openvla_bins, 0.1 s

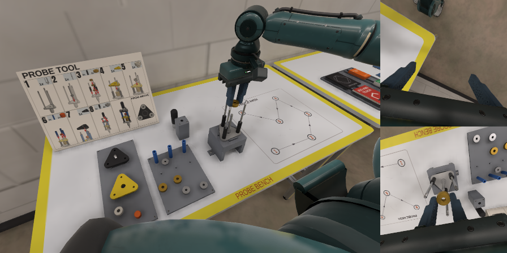R 135 -80 535, 0 70 72, -91 30 -29, 26. L -433 284 272, 0 70 72, -74 49 -47, 110. Base. Head -26 46. Camera 1360, 0 -70 -72

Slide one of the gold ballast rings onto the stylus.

128 132 132 128 128 128 2 128 128 128 128 128 128 255 128 128 128 128 128
